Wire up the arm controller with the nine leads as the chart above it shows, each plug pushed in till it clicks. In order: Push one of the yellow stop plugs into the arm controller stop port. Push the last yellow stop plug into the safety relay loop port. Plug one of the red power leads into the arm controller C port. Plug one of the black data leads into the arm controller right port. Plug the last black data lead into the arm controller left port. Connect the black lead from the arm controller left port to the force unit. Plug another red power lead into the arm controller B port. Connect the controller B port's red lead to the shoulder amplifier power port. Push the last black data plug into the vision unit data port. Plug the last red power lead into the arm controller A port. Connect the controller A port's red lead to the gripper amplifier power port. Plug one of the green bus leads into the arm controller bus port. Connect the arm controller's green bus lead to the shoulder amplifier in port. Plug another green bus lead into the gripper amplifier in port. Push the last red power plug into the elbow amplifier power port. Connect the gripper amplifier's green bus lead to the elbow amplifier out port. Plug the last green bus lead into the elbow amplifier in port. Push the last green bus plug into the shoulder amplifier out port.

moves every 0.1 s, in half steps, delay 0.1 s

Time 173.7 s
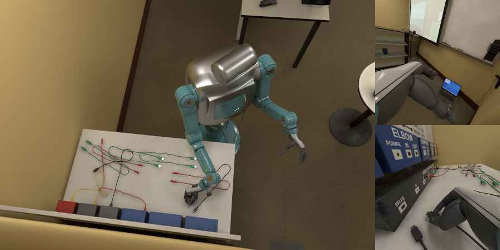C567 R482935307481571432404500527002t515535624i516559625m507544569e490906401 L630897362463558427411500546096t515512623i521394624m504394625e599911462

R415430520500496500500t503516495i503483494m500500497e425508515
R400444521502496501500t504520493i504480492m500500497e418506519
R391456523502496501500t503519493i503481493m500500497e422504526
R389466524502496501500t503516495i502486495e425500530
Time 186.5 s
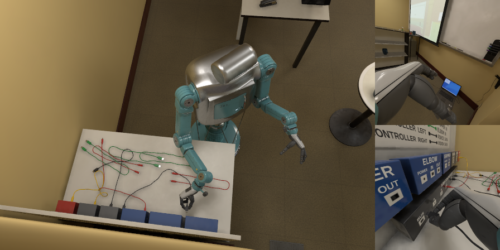C567 R476918298501572430400500499002t515534624i516559625m506544567e471903396 L630896362463558427411500546096t515512623i521394624m504394625e599911462

R443462506500496500500t502514495i503483493m500500497e453494508
R458472505500496500500m500500497
R475484504t502515495i501484494m500501498
hold
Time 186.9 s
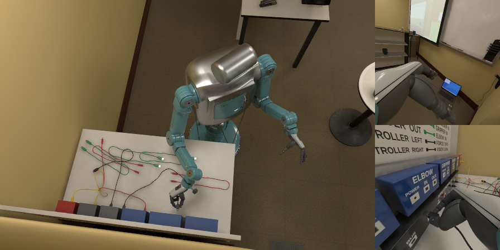C567 R466912299503572431400500496003t515533624i516559625m506544563e463902397 L630896362463558427411500546096t515512623i521394624m504394625e599911462

R498500499
hold
hold
hold
B498497498
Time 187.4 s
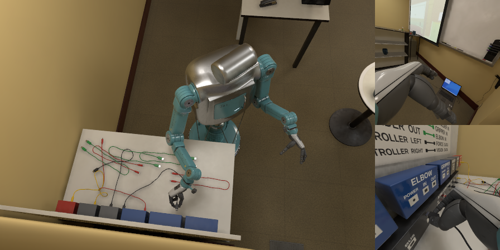C567 R466912299503572431400500496003t516533624i516559625m506545563e463902397 L630896362463558427411500546096t515512623i521394624m504394625e599911462

B493488489
B486474477
B480463467
B477460464
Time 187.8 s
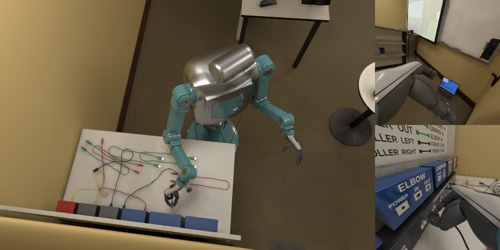C567 R450912304499572431400500501003t516533624i516559625m506545563e448902403 L617897358459558429413500550096t515512623i521394624m504394625e588911459

B480464468
B486475478
B494489490
B496491492
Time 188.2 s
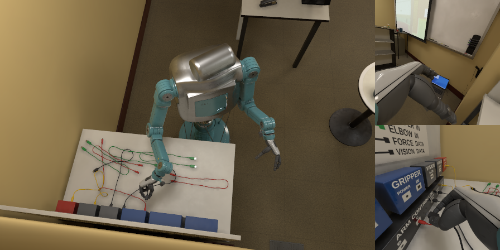C567 R420912314494572431400501510003t516533624i516559625m506545563e430902411 L590896354454558433418500557096t515512623i521394624m504394625e574911457

B493480483
B487465471
Rt504515495 B483457465
B483458467
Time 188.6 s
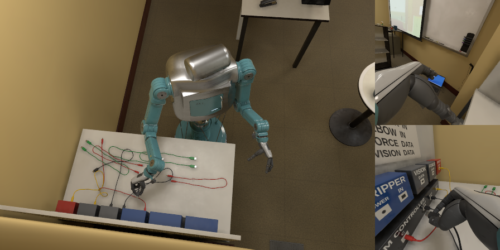C567 R399912321489572431401500516003t516533624i516559625m506545563e412902419 L572897350449558436422500562096t515512623i521394624m504394625e559911454

B487468474
B494483486
Rt501515495
hold
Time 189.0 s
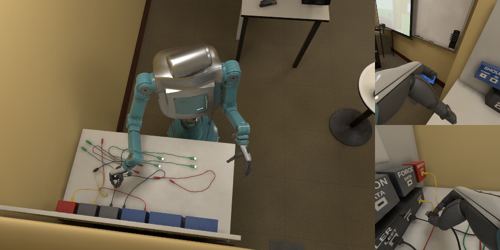C567 R376912330485572432403501522003t518533624i516559625m506545563e400902425 L551896348445558439426500567096t515512623i521394624m504394625e548911453

hold
hold
hold
Rt500515495
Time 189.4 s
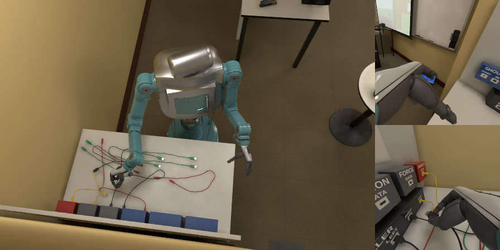C567 R378912329485572432402500522003t518533624i516559625m506545563e400902425 L552896348445558439426500567096t515512623i521394624m504394625e549911453

hold
hold
hold
hold
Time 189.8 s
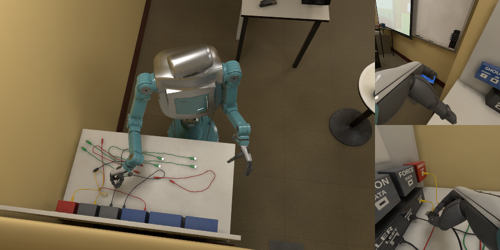C567 R378912329485572432403500522003t517533624i516559625m506545563e400902425 L552896348445558439426500567096t515512623i521394624m504394625e549911453

hold
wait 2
R480492497500498500500
R458482494
R434472490500496500500
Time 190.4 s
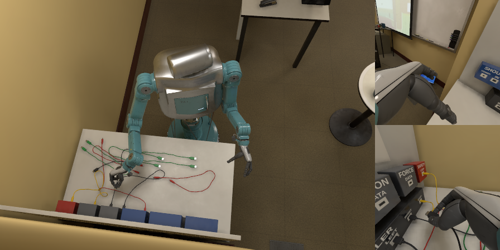C567 R375911329485572432402500521003t517533624i516559625m506545563e398901424 L553897348445558439426500567096t515512623i521394624m504394625e549911453

R419464483502492501500
R411462468503490499500e450462479
R416464455503492499500t500517495i503482493e458454467
R437474443500492500500t500520493i504479491
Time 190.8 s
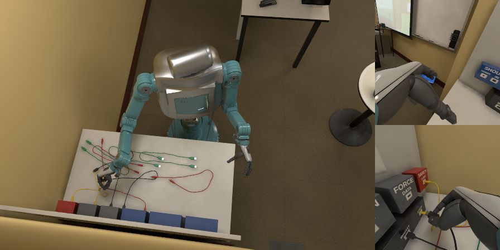C567 R358904324489573433401500516003t517533624i516559625m506545563e389893420 L552897348445558439426500567096t515512623i521394624m504394625e549911453

R462486437500494500500t501524491i505476489
R483494444t502527489i506473487
R493496458t503530486i506470484
R499500477t503533484i507467482
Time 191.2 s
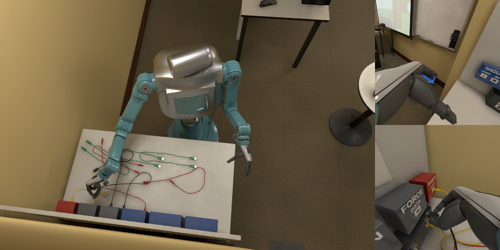C567 R351901312492573433401500513003t516534624i516558625m506545563e390886410 L552897348445558439426500567096t515512623i521394624m504394625e549911453

Rt503530486i506470484
Rt502523491i505476489m500501499
R500500500t500515495i503483493m500501498
Rt500514496i503484494m500501499
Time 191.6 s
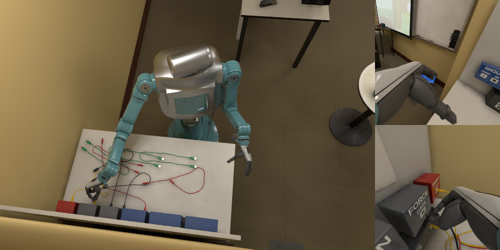C567 R351901310491573432401500513003t517534624i516559625m506545563e390886409 L552896348445558439426500567096t515512623i521394624m504394625e549911453

R498500499500498500500
R497500497505492504500t501516495
R494500492509488505500
R494500485508490503500
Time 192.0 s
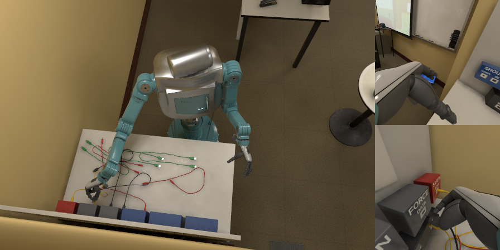C567 R350901309492575434400498509004t516533624i516558625m506546562e389885409 L552896348445558439426500567096t515512623i521394624m504394625e549911453

R497500484
R498500487500500500500
R501500492498502499500
R502500494498502499500t503518494i503483493m500499501
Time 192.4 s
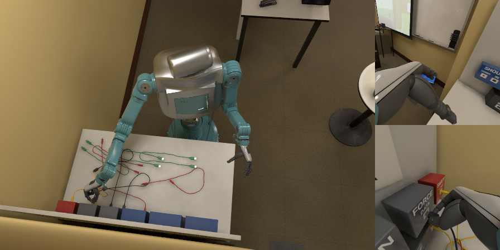C567 R349901307494576435400498507004t515533624i516558625m506546562e390883406 L552896348445558439426500567096t515512623i521394624m504394625e549911453

Rt503521492i503479491
Rt504525490i504476489
R502500494500500500500t504528488i505473487
Rt504531486i506470484
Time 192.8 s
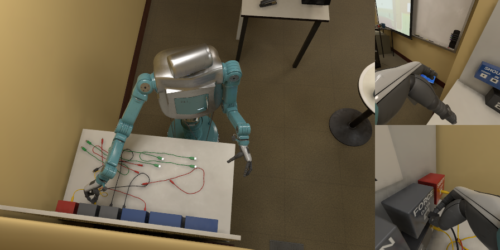C567 R349901306493576435400498508003t516533624i516558625m506545563e390883406 L552896348445558439426500567096t515512623i521394624m504394625e549911453

Rt505533484i507467482
hold
hold
hold
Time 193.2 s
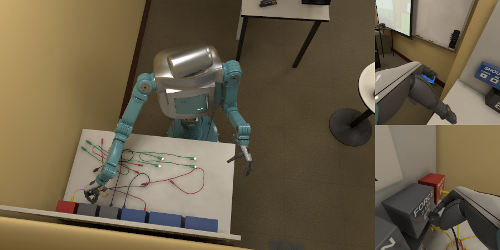C567 R349901306493576435400498508002t516534624i516558625m506545563e390883406 L552896348445558439426500567096t515512623i521394624m504394625e549911453

hold
R503502492500506500500
R504500487500512500500
R503500484500512500500
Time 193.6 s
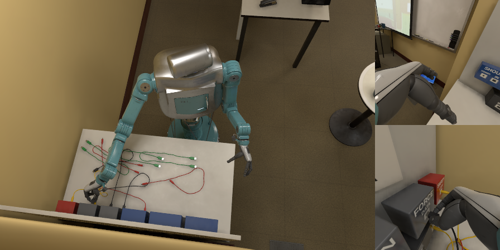C567 R350901306491576436401498511002t515534624i516558625m506545563e392882404 L552896348445558439426500567096t515512623i521394624m504394625e549911453

R504500482498508499500
R504500480
R503500478
R502500475
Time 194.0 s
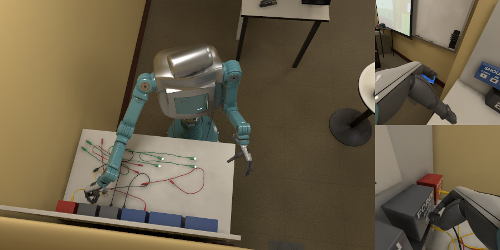C567 R350901305488576436401498516002t514535624i516559625m506545563e394880401 L552896348445558439426500567096t515512623i521394624m504394625e549911453

R503500478
R507498479t507532484i507467482
hold
R504502489
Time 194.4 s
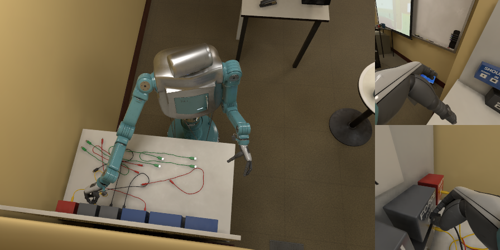C567 R349901304488577437401498517002t512535623i516559625m506545563e394879400 L552896348445558439426500567096t515512623i521394624m504394625e549911453

R501504498
R501506503
R501504503
R501504503
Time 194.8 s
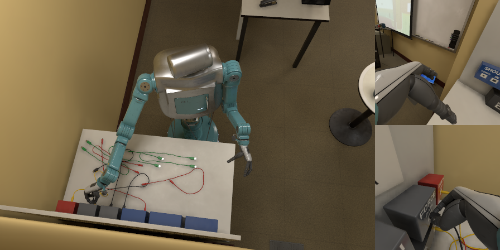C567 R350901304488576436401498516002t513536623i516559625m506545563e393881402 L552896348445558439426500567096t515512623i521394624m504394625e549911453

R502502501
Rt505532485
R502502501
hold
Li499500500m500507500
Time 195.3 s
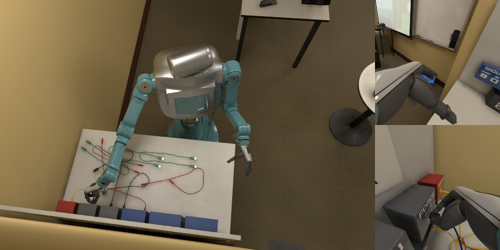C567 R350901304488576436401498516002t513535623i516559625m506545563e393881402 L552897348445558439426500567096t515512623i521394624m504394625e549911453

Li497500500m500533494
Li495500500m501556473
Li495500500m502552456
Lm503530459
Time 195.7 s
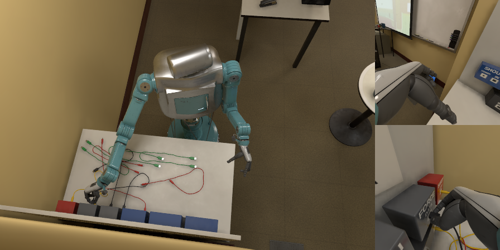C567 R350901304488576436401498516002t513535623i516559625m506545563e393881402 L552897348445558439426500567076t515512623i517395624m504447602e549911453

hold
Lm500503492
Lm500501495
Lm500500496
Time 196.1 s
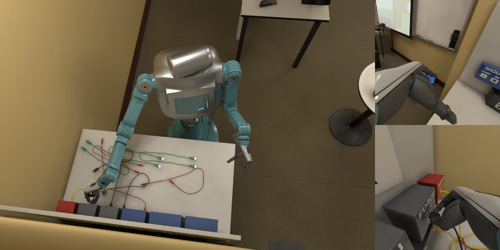C567 R350901304488576436401498516002t513535623i516559625m506545563e393881402 L552897348445558439426500567071t515512623i515395624m506457577e549911453

hold
hold
Rt504532485
hold
Rt502523491i504475489 L505502504t500497501i500509502
